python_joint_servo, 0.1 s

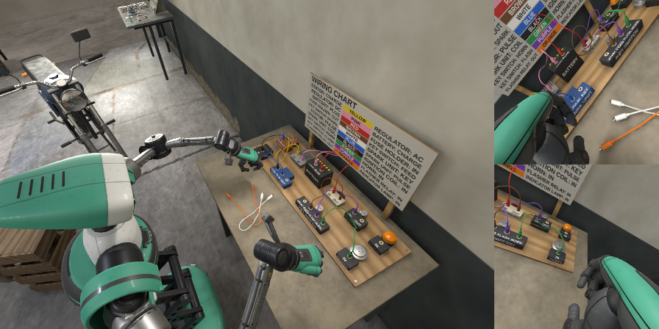R joints 72 69 -38 113 64 -90 50, 530 -321 222, 2 8 -100, 97 -26 0, 14, tips 17 26 106, 17 68 108, 7 44 74, -10 41 66, -21 39 59. L joints 80 49 -61 99 61 -72 26, 600 170 130, 1 3 -100, -94 35 0, 7, tips 18 -31 106, 18 -63 108, 6 -44 74, -10 -40 66, -21 -39 59. Torso joints 209. Base. Camera 299 -555 984, 25 65 -72, 89 -44 -8
right.servo_j([1.248, 1.207, -0.669, 1.970, 1.112, -1.566, 0.868])
right.gripper.move(0.014)
right.move_thumb(0.017, 0.026, 0.106)
right.move_index(0.017, 0.068, 0.108)
right.move_middle(0.007, 0.044, 0.074)
right.move_ring(-0.010, 0.041, 0.066)
right.move_little(-0.021, 0.039, 0.059)
left.servo_j([1.391, 0.848, -1.069, 1.734, 1.073, -1.261, 0.446])
left.gripper.move(0.007)
left.move_thumb(0.018, -0.031, 0.106)
left.move_index(0.018, -0.063, 0.108)
left.move_middle(0.006, -0.044, 0.074)
left.move_ring(-0.010, -0.040, 0.066)
left.move_little(-0.021, -0.039, 0.059)
torso.move(0.209)
base.move(0.000, 0.000, 0.000)

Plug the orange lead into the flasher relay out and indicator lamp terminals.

right.gripper.move(0.015)
right.move_little(-0.021, 0.040, 0.060)
left.servo_j([1.308, 0.857, -1.094, 1.731, 1.017, -1.172, 0.446])
left.gripper.move(0.008)
